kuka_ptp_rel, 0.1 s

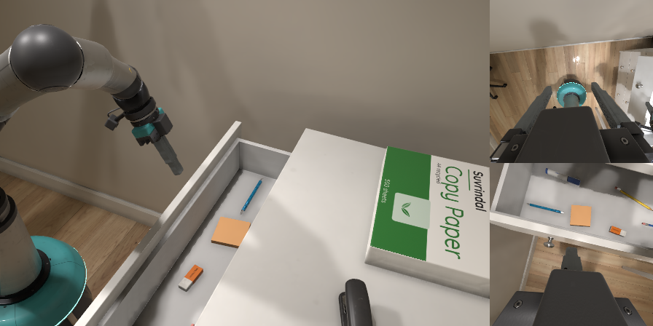R joints 22 128 -47 139 75 -62 119, 202 -458 149, 6 -41 -91, -99 -14 0, 0. L joints 121 -12 -89 24 108 -115 40, 461 -40 397, 0 0 -100, 0 -100 0, 80. Torso joints 84. Camera -414 -883 802, 70 29 -65, 40 -92 1

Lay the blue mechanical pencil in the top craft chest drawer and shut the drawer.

R: PTP_REL {A1 -1.50, A2 -2.38, A3 -0.98, A4 0.26, A5 -3.77, A6 -1.10, A7 4.31}
L: PTP_REL {A1 -0.01, A2 0.05, A3 0.00, A4 0.05, A5 0.00, A6 0.01, A7 0.01}
